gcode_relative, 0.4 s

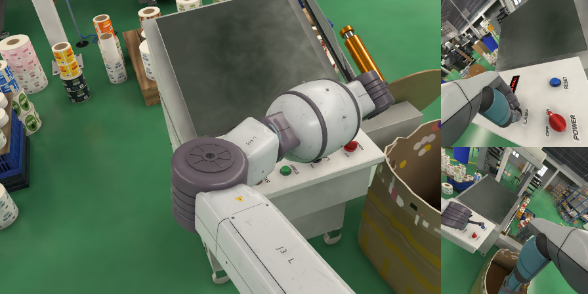R 677 -314 1106, 0 0 -100, 100 0 0, 119, tips 21 -14 152, 30 130 154, 6 130 155. L 854 -24 796, 1 1 -100, -81 -59 -1, 6, tips 22 -44 154, 30 -71 155, 6 -70 154. Camera 108 396 1581, 73 -17 -66, -31 -94 -11

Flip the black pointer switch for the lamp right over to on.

T1 G91 G1 X-0.1 Y-0.6 Z0.0
T2 G91 G1 X-2.1 Y-1.8 Z-0.9 A0.3 B0.5 C-41.3 S2.3
T2 M100 (thumb) 0.6 -3.8 -0.9
T2 M100 (index) 0.1 2.0 -0.9
T2 M100 (middle) 0.0 2.5 0.1
